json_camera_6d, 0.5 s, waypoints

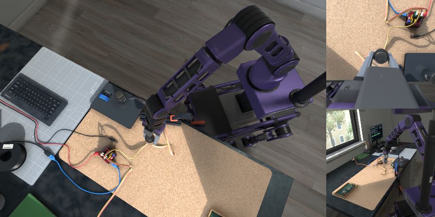R -53 127 910, -15 55 82, -83 -53 20, 41. Camera 1020, 0 -36 -93
{"arm": {"position": [-0.053, 0.127, 0.910], "rotation": [-0.544, 0.650, -0.531, -0.826, -0.526, 0.203], "gripper": 0.041}}

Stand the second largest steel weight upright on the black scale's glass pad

{"arm": {"position": [-0.196, 0.005, 0.953], "rotation": [-0.553, 0.643, -0.529, -0.819, -0.538, 0.202], "gripper": 0.001}}
